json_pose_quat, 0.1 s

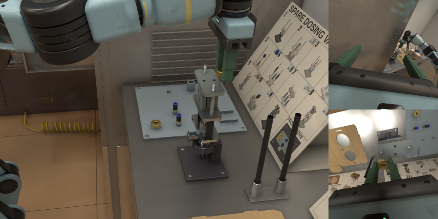R 572 -460 267, 0 1 -100, 16 99 1, 25. L 333 212 546, 70 -70 -14, -70 -71 7, 110. Base. Camera 210 -1063 646, 30 77 -56, 93 -35 2
{"right": {"position": [0.572, -0.460, 0.267], "rotation": [0.001, -0.079, -0.997, -0.007], "gripper": 0.025}, "left": {"position": [0.333, 0.212, 0.546], "rotation": [0.271, 0.707, -0.264, 0.598], "gripper": 0.110}, "base": [0.000, 0.000, 0.000]}

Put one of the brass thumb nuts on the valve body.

{"right": {"position": [0.558, -0.458, 0.264], "rotation": [0.000, -0.079, -0.997, 0.001], "gripper": 0.000}, "left": {"position": [0.332, 0.211, 0.547]}}
